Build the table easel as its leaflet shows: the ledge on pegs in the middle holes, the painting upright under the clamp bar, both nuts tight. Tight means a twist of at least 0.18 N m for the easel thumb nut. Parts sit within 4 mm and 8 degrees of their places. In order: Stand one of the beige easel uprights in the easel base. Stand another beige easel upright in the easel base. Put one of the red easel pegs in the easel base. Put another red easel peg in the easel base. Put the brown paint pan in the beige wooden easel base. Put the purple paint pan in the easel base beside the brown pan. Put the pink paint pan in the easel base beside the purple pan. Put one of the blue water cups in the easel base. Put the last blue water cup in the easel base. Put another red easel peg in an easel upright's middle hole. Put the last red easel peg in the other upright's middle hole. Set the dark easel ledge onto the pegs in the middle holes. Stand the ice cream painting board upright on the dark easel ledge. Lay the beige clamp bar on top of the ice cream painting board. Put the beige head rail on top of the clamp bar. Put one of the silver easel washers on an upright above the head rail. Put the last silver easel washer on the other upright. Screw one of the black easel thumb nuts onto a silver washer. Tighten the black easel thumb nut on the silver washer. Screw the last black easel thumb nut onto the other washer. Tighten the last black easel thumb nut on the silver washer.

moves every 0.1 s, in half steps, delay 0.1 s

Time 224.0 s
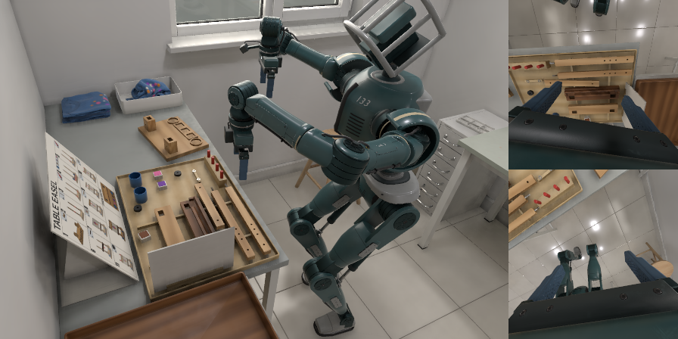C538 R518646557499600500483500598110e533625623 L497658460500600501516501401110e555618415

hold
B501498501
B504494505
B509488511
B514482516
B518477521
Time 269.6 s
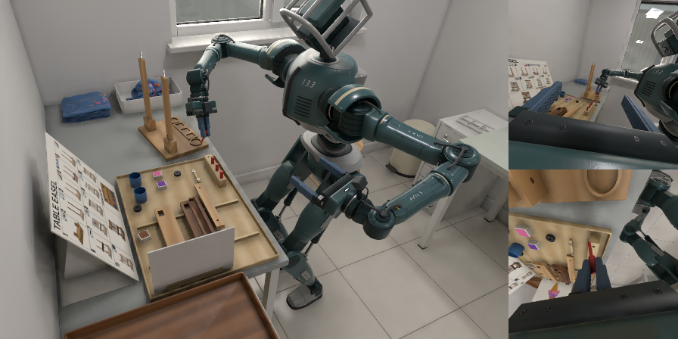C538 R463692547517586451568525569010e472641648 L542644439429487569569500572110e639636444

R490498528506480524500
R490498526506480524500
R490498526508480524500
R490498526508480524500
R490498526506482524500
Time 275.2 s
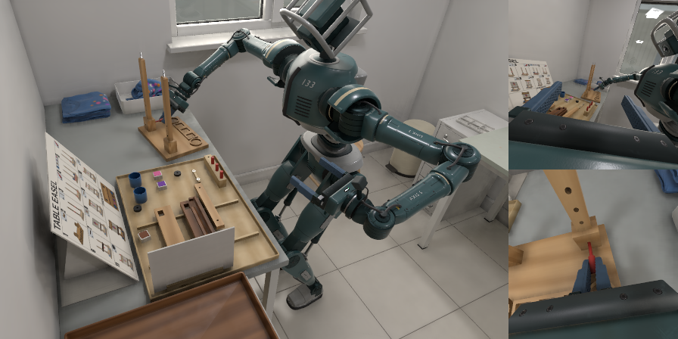C538 R412710598443570458440499580010e494640668 L542644439429487569569500572110e639635444

R496498496
R496498496
R494498496
R494498496
R496498496
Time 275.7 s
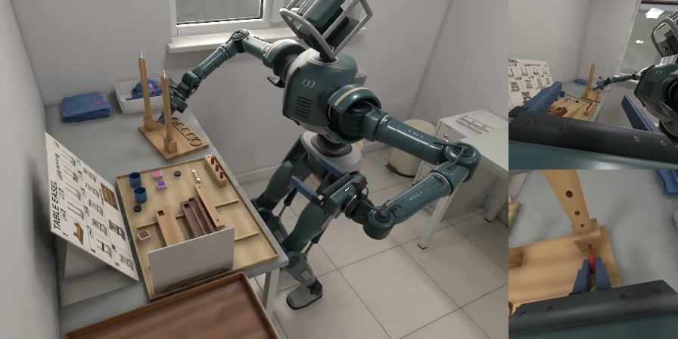C538 R411710597443571458440499580010e492641667 L542644439429487569569500572110e639635444

R496498496
R494500496
R494500496
R494498496
R496498496
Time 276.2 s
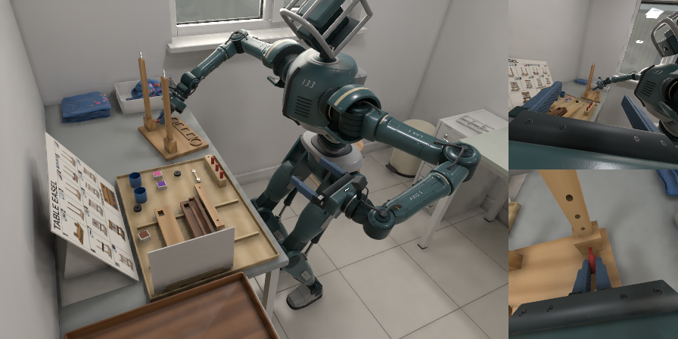C538 R410710596443570458440499580010e491641666 L542644439429487569569500572110e639635444

R496498496
R494500496
R494500496
R494500498
R496500498
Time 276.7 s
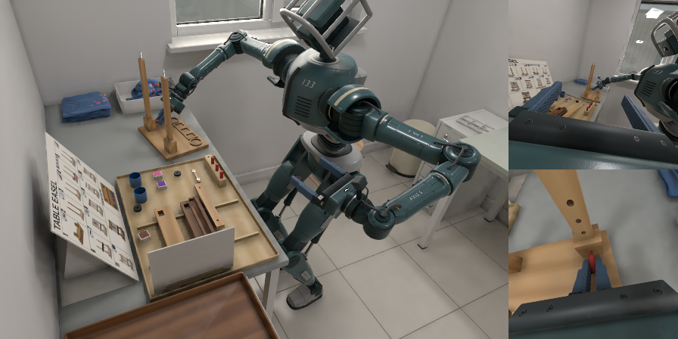C538 R408710595443570458440499580010e490641665 L542644439429487569569500572110e639635444

R496500498
R496500496
R496498496
R494498496
R494498496
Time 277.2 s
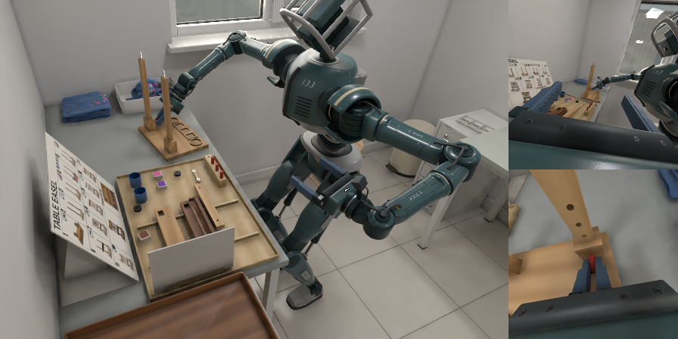C538 R407710594443571458440499580010e489642664 L542644439429487569569500572110e639635444

R494500496
R496498498
hold
hold
hold
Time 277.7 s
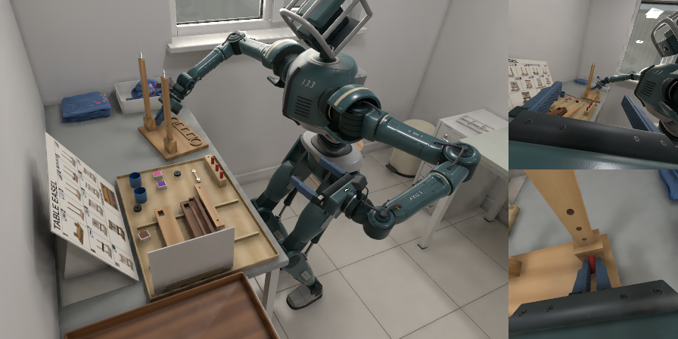C538 R406710594443571458440499580010e488642664 L542644439429487569569500572110e639635444

R500498500500500502514
hold
R500500500
hold
hold
hold
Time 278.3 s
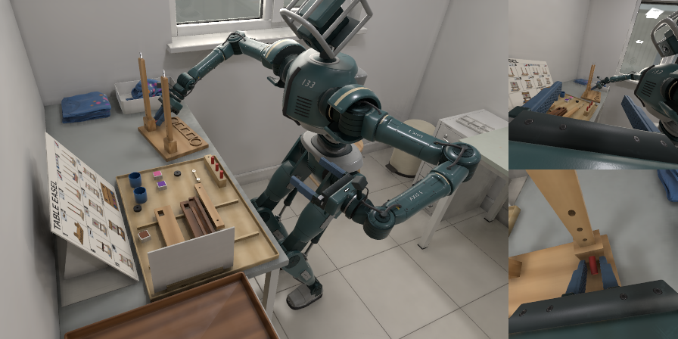C538 R406709594443570458440499580024e488642664 L542644439429487569569500572110e639635444

R512484510
R528466516500500498500
R546456512498506492500
R560458500494512482500
R558468484494518476500
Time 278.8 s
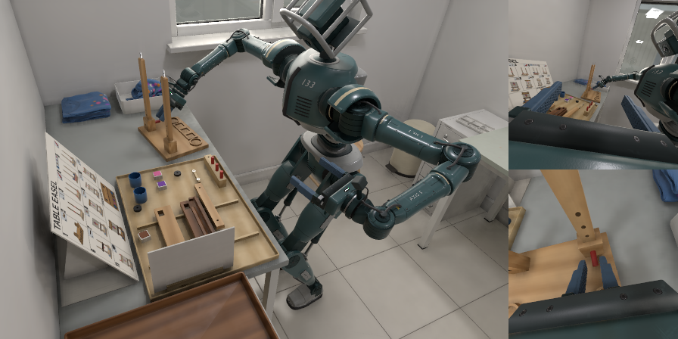C538 R413703596444572459442502582024e496639669 L542644439429487569569500572110e639635444

R552478472494520474500
R550484466494522472500
R550484468492522472500
R550484468492522472500
R550486468492522472500
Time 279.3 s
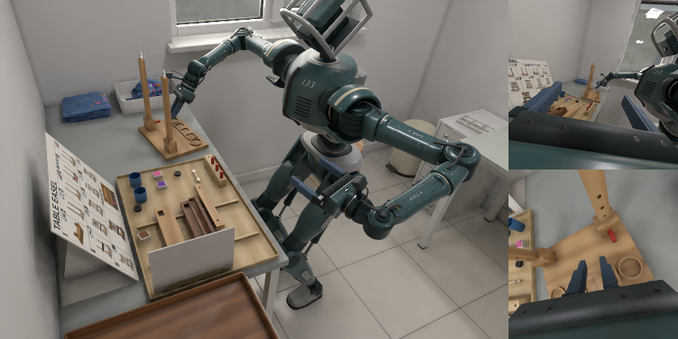C538 R425697590454581463459517590024e496638669 L542644439429487569569500572110e639635444

R548484466494520474500
R550484466494520472500
R550484466494522472500
R550484466492522472500
R550482466492522474500
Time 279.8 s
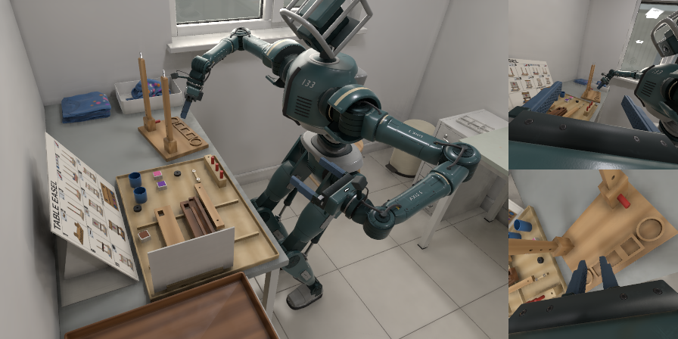C538 R440692580470589466486531594024e491638666 L542644439429487569569500572110e639635444

R550484464492520474500
R548486464494520472500
R544488464494522472500
R534494464494522472500e474496480 Le500500502
R526498460492522472500
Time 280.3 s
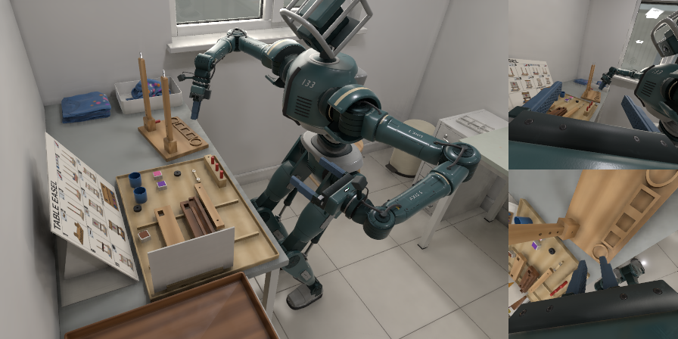C538 R451689572484592465511537592024e486639663 L542644439429487569569500572110e639635444

R522502458492520472500
R522504458492520472500
R520500458492522474500
R518498458494522474500
R518498458494522474500
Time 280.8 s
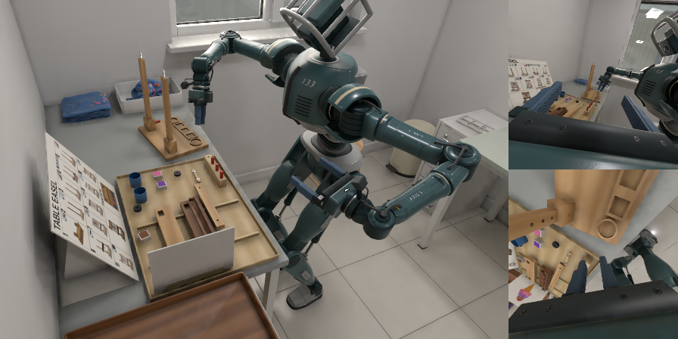C538 R457688560501592460540536584024e478640655 L542644439429487569569500572110e639635444

R518500458492522472500e478500476
R518500458492522472500 Le500500500
R516500460492522474500
R516500458492520474500
R516502458492520474500
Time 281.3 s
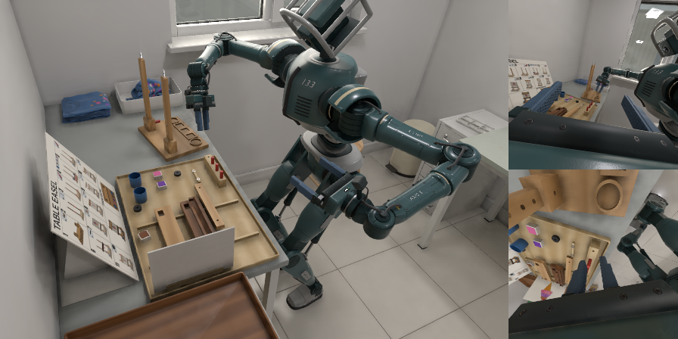C538 R462689550515587453564528572024e473640649 L542644439429487569569500572110e639635444

R516498456492522472500
R518500456494522472500
R518500458494522474500
R518500456492522474500
R518504454492522474500
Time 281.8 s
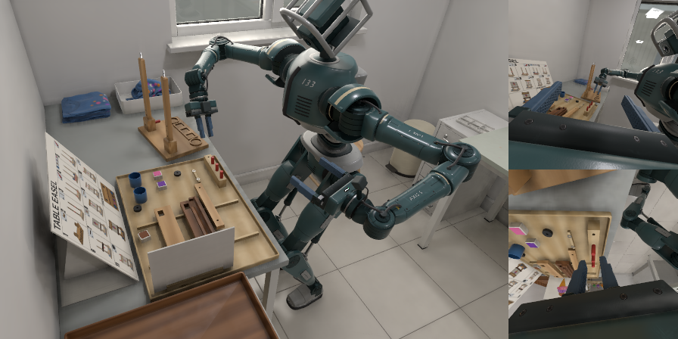C538 R465689540525580445580515558024e470642644 L542644439429487569569500572110e639635444

R518510452492520474500
R518528454494514482500
R516542458496508490500
R512542468
R508532480500502498500
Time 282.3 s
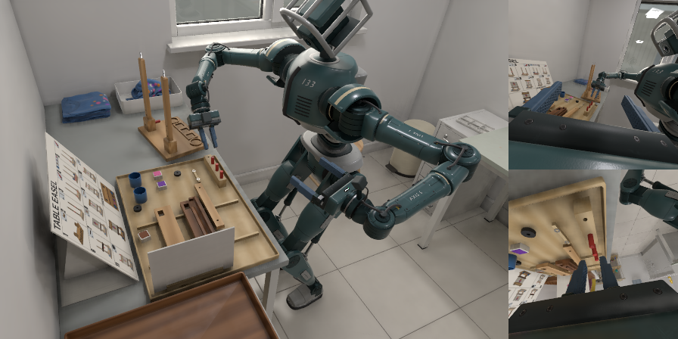C538 R470694528530572437589501545024e467648637 L542644439429487569569500572110e639635444

R504516492
R502506498
hold
hold
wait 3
R502506502
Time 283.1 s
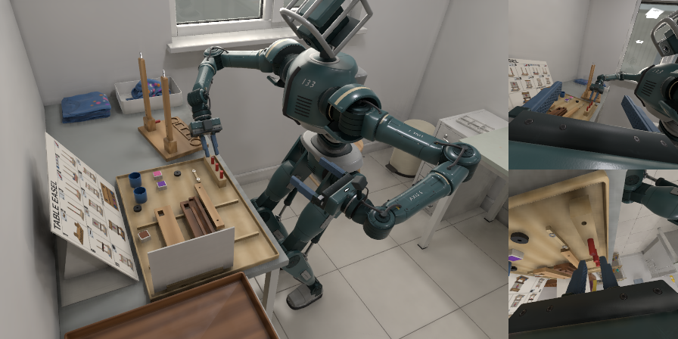C538 R471699525530571437590501544024e466650634 L542644439429487569569500572110e639635444

R504514504
R504522504
R502524502
R500524500
R500520500
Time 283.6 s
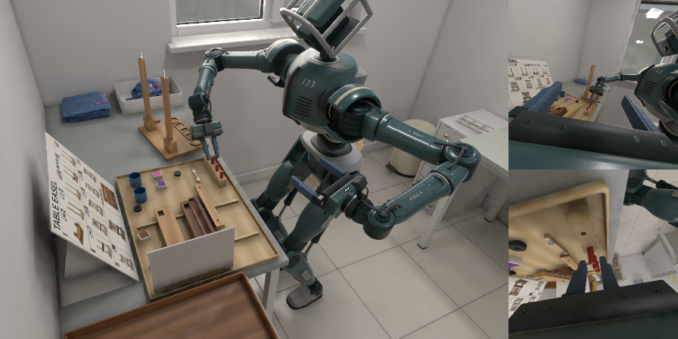C538 R472704526530571437590501544024e466652635 L542644439429487569569500572110e639635444

R500516500
R500510500
R500506500
hold
hold
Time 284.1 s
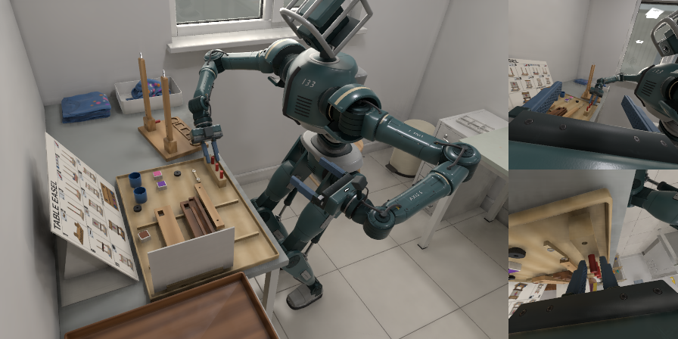C538 R472706526530572437590501544024e466653634 L542644439429487569569500572110e639635444

hold
R500500500500500500476
hold
hold
hold
hold
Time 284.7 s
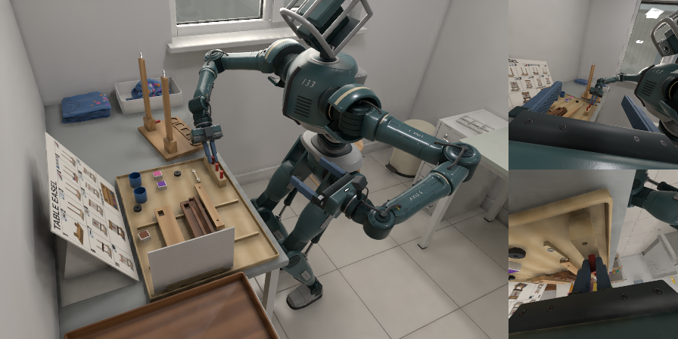C538 R472706526530572437590501544010e466653634 L542644439429487569569500572110e639635444

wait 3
R502484500
R502466500
R500446500
R500438500500498502500
R500448506502494508500
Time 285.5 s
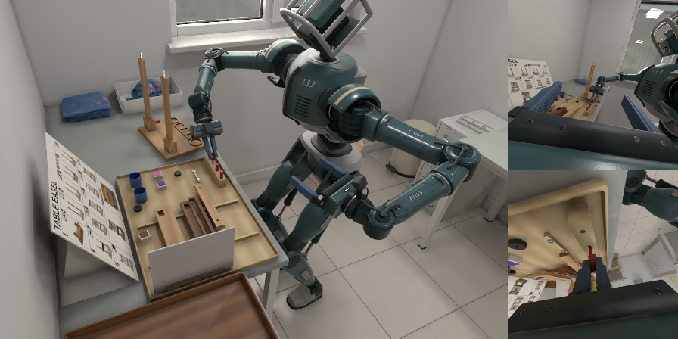C538 R472698526530572437590501544010e466650635 L542644439429487569569500572110e639635444

R498466510504490514500
R496484514504486516500
R496494514504484518500
R496500514504484518500
R496504514506486518500e498484502
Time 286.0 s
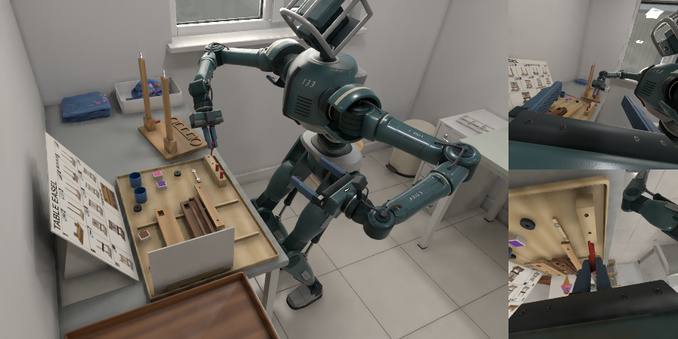C538 R471692528527576442585510552010e466646636 L542644439429487569569500572110e639635444

R494504514506486518500
R494502516506484520500
R494502516506484520500
R494502514504484520500
R494500512504486518500
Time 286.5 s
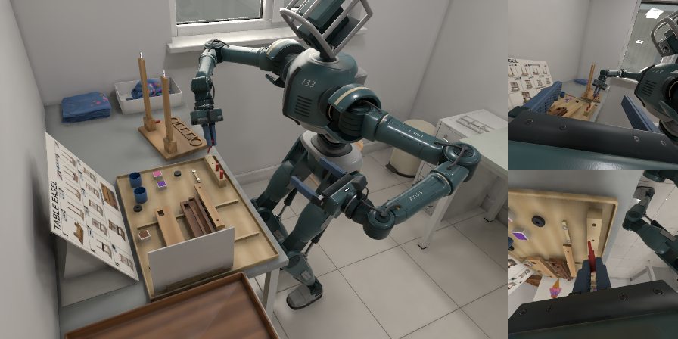C538 R470692533520584449572522565010e465643636 L542644439429487569569500572110e639635444

R494500514506486518500
R494500514506484520500
R496502514504484520500
R494502514504486518500
R494500514506486518500
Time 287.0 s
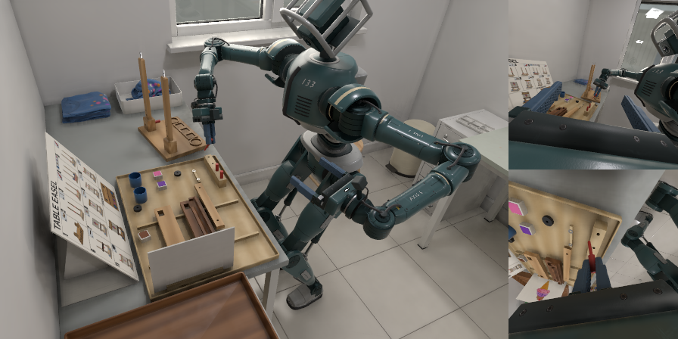C538 R469692536512588455559530575010e466641637 L542644439429487569569500572110e639635444

R494500514506484518500
R496500514504484520500
R494500514504486520500
R494500514506486518500
R494500514506484518500
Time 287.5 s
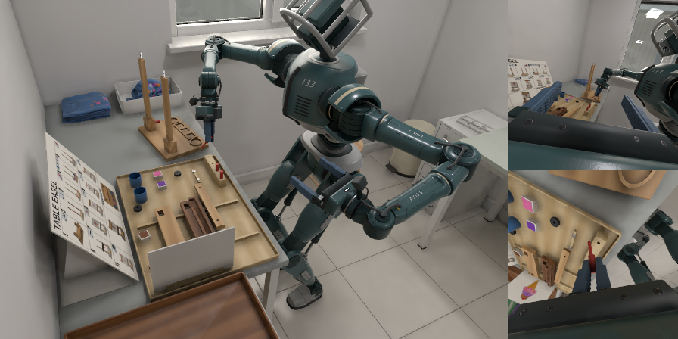C538 R468692539502591459543536583010e466640638 L542644439429487569569500572110e639635444

R494498514504484518500
R494498514504486520500
R494500514506486520500
R494500512506484518500
R494500512506484518500
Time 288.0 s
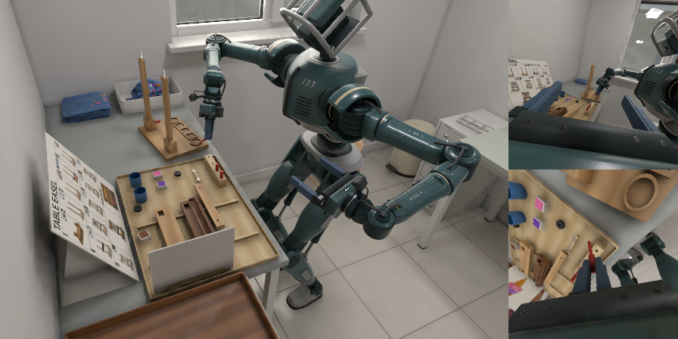C538 R466692543491593464522538590010e467638640 L542644439429487569569500572110e639635444

R494500514504486518500
R494498514504486520500
R494498514504484520500
R494500512506484518500
R494500512506486518500
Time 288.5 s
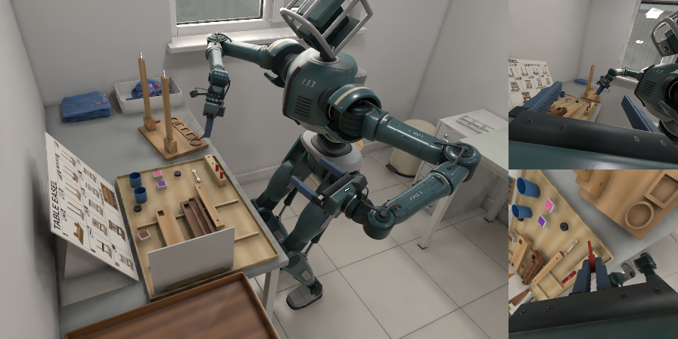C538 R465692546480591465503536593010e468638642 L542644439429487569569500572110e639635444

R494498514506486520500
R494498514504486520500
R492500514504484518500
R488504516504484518500
R486508518506484518500
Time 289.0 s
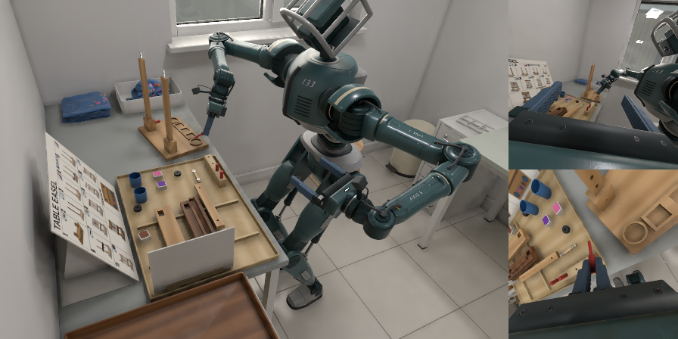C538 R463692550469588465484531594010e470638645 L542644439429487569569500572110e639635444

R484510522506486518500
R482510522504486520500
R482510522504484520500
R484510522506484520500
R484512520506486518500
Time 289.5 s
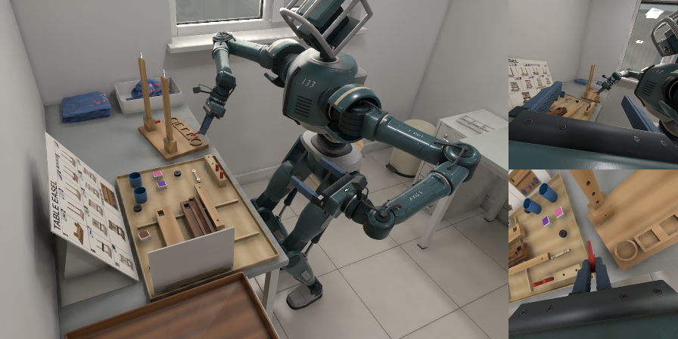C538 R459694556459584464466523591010e475639651 L542644439429487569569500572110e639635444

R482514522504486518500
R482512522504486518500
R482510522504484520500
R482510522504484520500
R482512524504486518500
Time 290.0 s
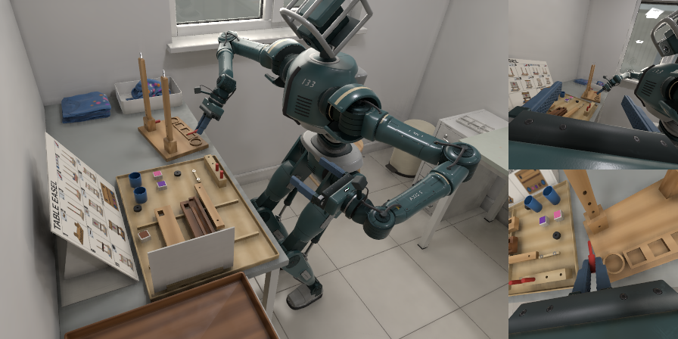C538 R455697561451578461452513587010e480640657 L542644439429487569569500572110e639635444

R482512524506486518500
R480514520506486518500
R476528508504488516500
R470544496502492510500
R468542486500496506500
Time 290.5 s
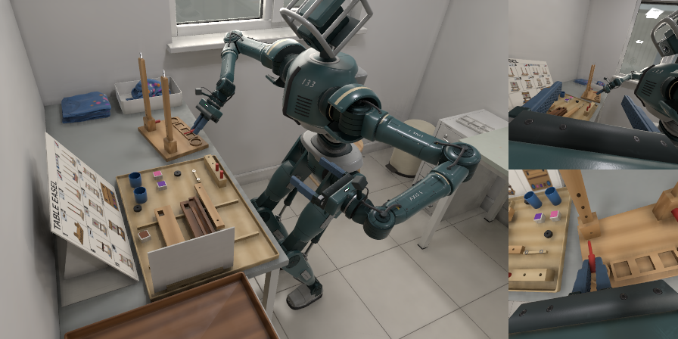C538 R450702566444571458441501580010e485641661 L542644439429487569569500572110e639635444

R470532480500498502500e470506472
R476518480
R480506484
R490502492
hold
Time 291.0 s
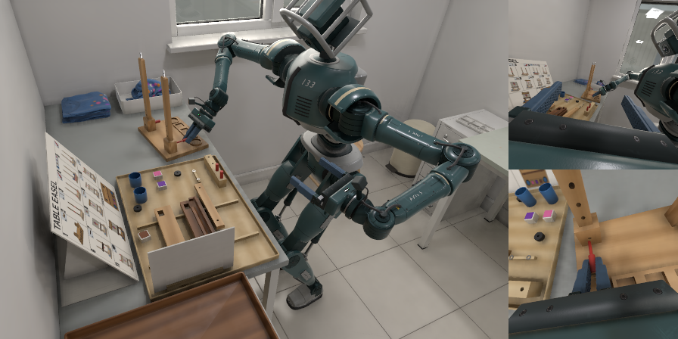C538 R442709561443570457439499579010e479643655 L542644439429487569569500572110e639636444

hold
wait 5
R498502500
R496502500
R496502500
hold
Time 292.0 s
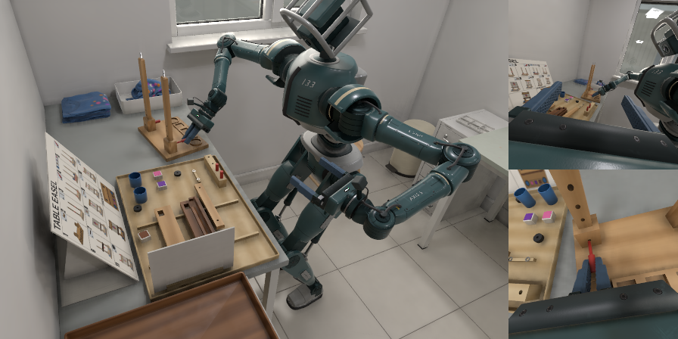C538 R442709561443570457439499579010e479643655 L542644439429487569569500572110e639636444

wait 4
R500502500
R498502500
R496502498
R494500496
R492500496
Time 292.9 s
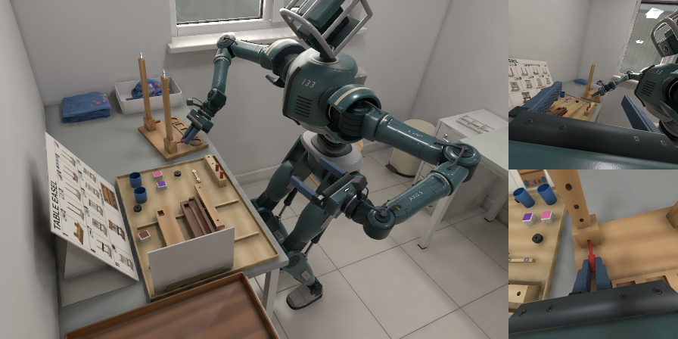C538 R441710561443570457439499579010e478644655 L542644439429487569569500572110e639636444

R492500496
R494500496
R494500498
R494500498
R494500496
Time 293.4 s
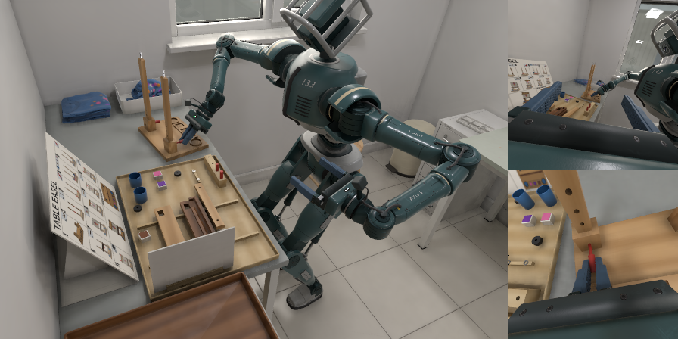C538 R439710560443570457439499579010e477644654 L542644439429487569569500572110e639636444

R494500496
R494500496
R494500496
R494500496
R494502496
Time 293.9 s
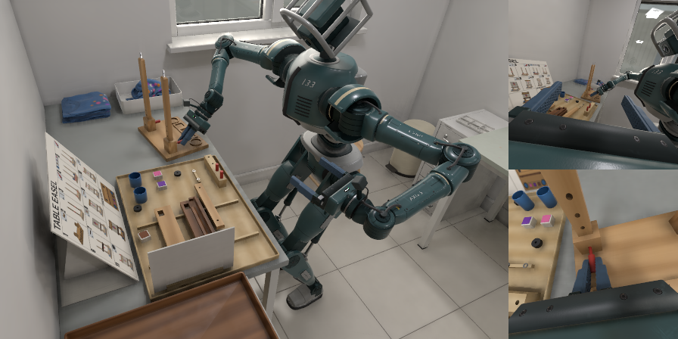C538 R438710559443570457439499579010e477644653 L542644439429487569569500572110e639636444

R494502496
R494500498
R494500498
R494500496
R492502496
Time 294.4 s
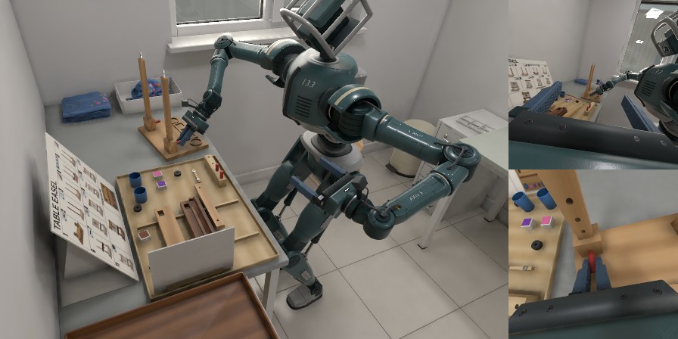C538 R437710558443570457439499579010e476644652 L542644439429487569569500572110e639636444

R494502496
R494502498
R494502498
R500500500
hold
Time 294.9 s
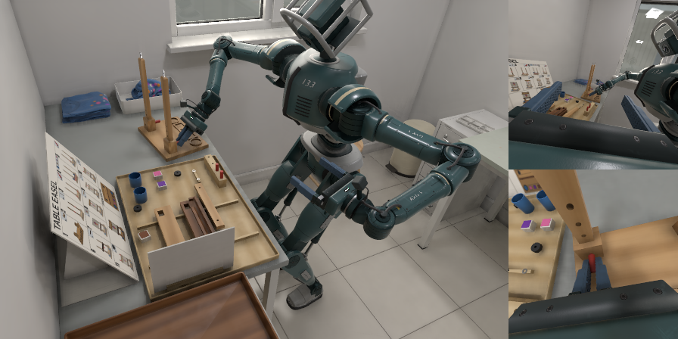C538 R435710557443570456439499579010e475644651 L542644439429487569569500572110e639636444

hold
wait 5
R498500500
R498500498
hold
R498502498
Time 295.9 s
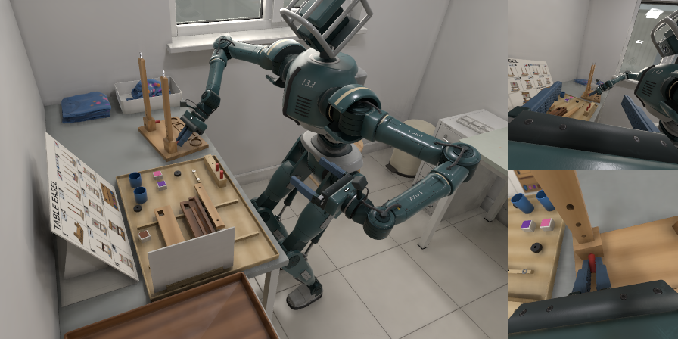C538 R436710557443570457439499579010e475644651 L542644439429487569569500572110e639636444

R498502498
hold
R498500498
hold
hold
hold
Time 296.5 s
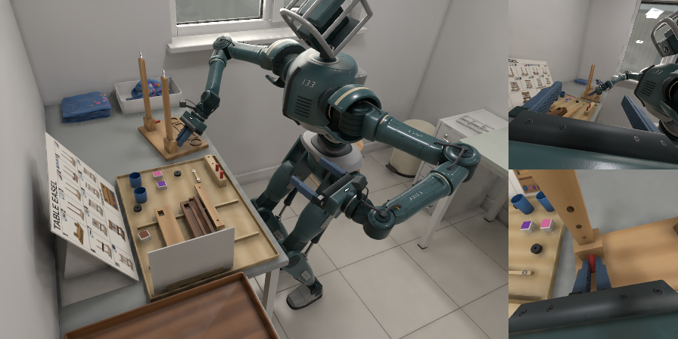C538 R435710556443570457439499579010e475644650 L542644439429487569569500572110e639636444

R500500500500500500514
hold
hold
hold
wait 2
R512486508
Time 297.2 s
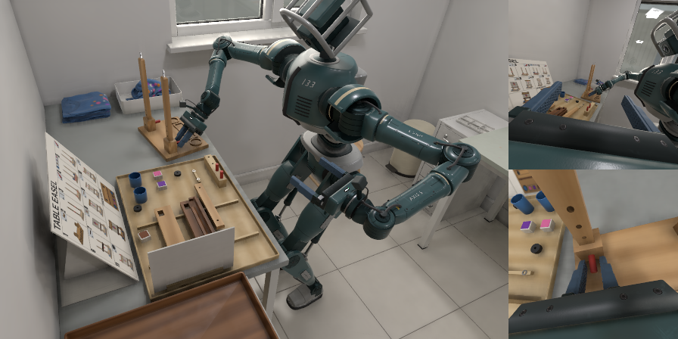C538 R435710556443570457439499579024e475644650 L542644439429487569569500572110e639636444

R524470518500502500500
R536454522498510494504
R538448516498520488503
R532454506498528486500
R524468496496530484500
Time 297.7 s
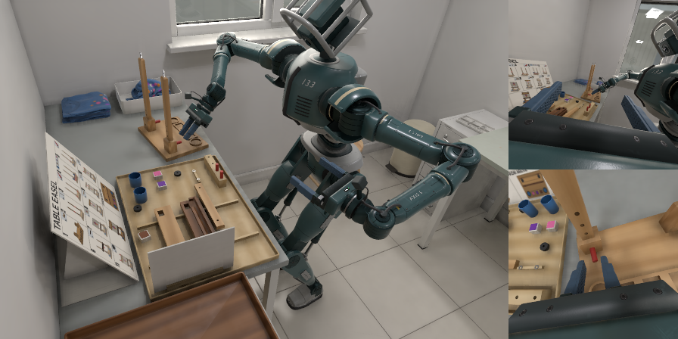C538 R442700560443572462447503585027e478641654 L542644439429487569569500572110e639636444

R518476490496530484500
R516476490496532484503
R518474490496532484500
R518474488496530484504
R518474488496530484500
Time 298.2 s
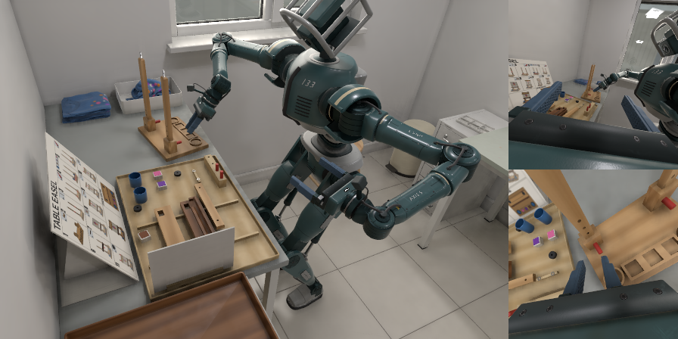C538 R447693558444579474471512595030e472639648 L542644439429487569569500572110e639636444

R518474490496530484500
R518476490498530484500e476480462 Le500500502
R516478488498530484503
R514482486496532484500
R512486484496532484500
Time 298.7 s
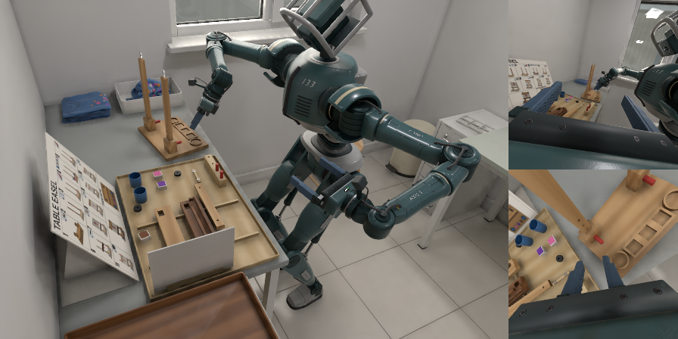C538 R451686555452587487503517599034e465635637 L542644439429487569569500572110e639636444

R510488480496530484500
R508490478496530484500
R510490478496530484500
R510490480496530484503
R508490480496530484500
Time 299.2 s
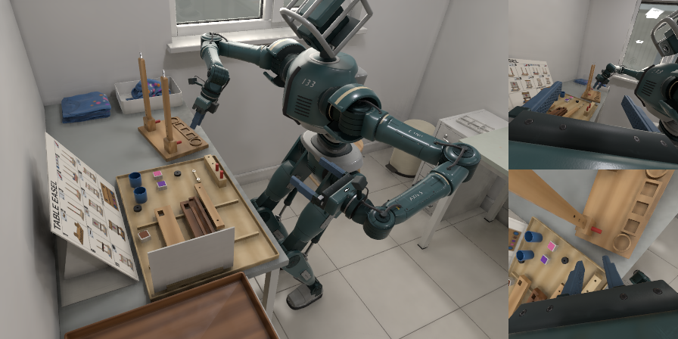C538 R453684550461592495530518594034e462634628 L542644439429487569569500572110e639636444

R508490478496530484500
R508492476496530484500
R510492478496530484500
R510492478496530484500
R510490478496530484503
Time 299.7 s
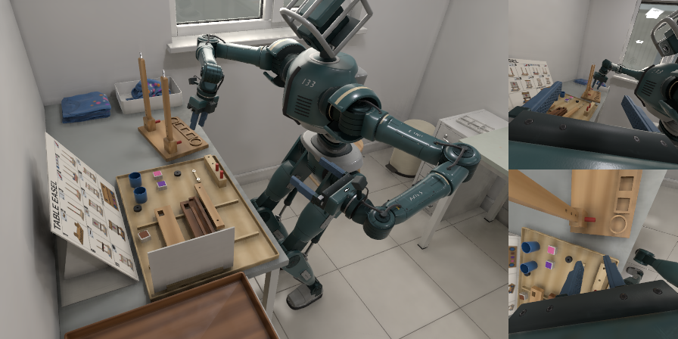C538 R455681545475597501557514581037e459633620 L542644439429487569569500572110e639636444

R510490476496530484500
R510490476496532484500
R510490476496532484500
R508490476496530486500
R508492478496526486500
